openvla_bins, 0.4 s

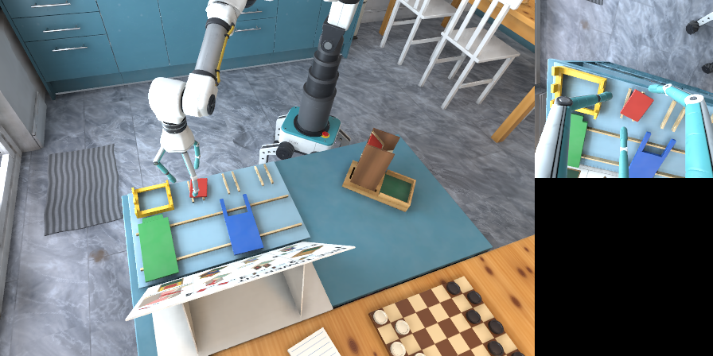R -244 4 957, -7 65 75, 99 -3 12, 88, tips 0 -32 199, 52 30 200, -52 30 200. Base. Camera 1572, 7 -62 -78

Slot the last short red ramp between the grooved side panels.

127 138 135 128 128 128 129 128 128 128 128 128 128 128 128 128 128 128 128
